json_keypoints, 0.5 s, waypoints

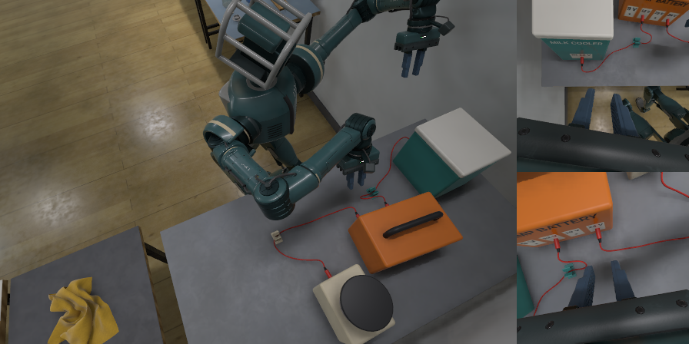R 451 -68 992, 31 -20 -93, -55 -84 -1, 26. L 402 299 1140, 32 -27 -91, -65 -76 0, 26. Base. Camera 471 -513 1745, -34 34 -88, 78 62 -6
{"right": {"points": [412.9, -44.6, 1102.9, 463.1, -49.4, 991.7, 438.0, -87.6, 991.4]}, "left": {"points": [363.3, 331.6, 1248.5, 387.3, 281.9, 1139.5, 416.8, 316.7, 1139.7]}, "base": [0.0, 0.0, 0.000]}

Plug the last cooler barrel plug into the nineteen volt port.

{"right": {"points": [412.3, -45.1, 1112.3, 459.5, -48.5, 999.7, 434.3, -86.7, 999.6]}, "left": {"points": [362.7, 331.6, 1248.4, 387.1, 281.8, 1139.6, 416.5, 316.7, 1139.8]}}
